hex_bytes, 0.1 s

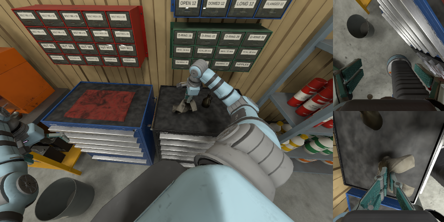R 134 467 495, -1 98 21, 4 21 -98, 5. L -506 479 190, 0 100 0, 76 0 65, 120. Camera 609, 0 76 65, 100 0 0

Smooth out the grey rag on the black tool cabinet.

7F374D79D8C28027F2F5C800800800800800800000
